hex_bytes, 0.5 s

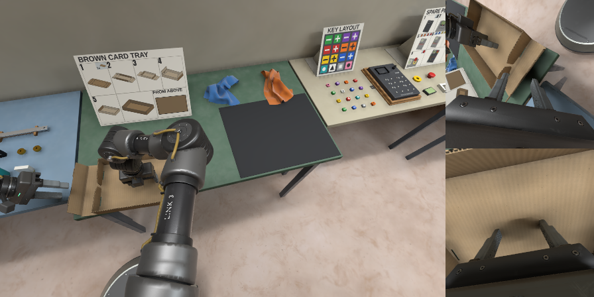R -276 811 286, 0 100 0, 97 0 24, 80. L -530 732 222, 63 76 17, -65 63 -42, 47. Base. Camera 1606, 4 88 48, 100 -4 0

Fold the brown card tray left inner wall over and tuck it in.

8008008008008008004627DC98786AAA1914B3291C800800800
